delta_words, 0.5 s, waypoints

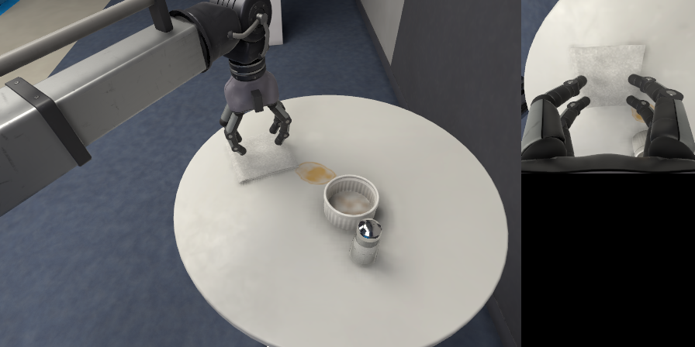R -49 445 499, 0 100 0, 96 0 27, 59, tips 18 -38 146, 18 37 147, -18 37 147, -18 -37 147. Camera 492, -7 74 67, 100 10 0

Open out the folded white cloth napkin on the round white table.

R left 1 down 4 open 1t500500501i500500500m500500500r500500500
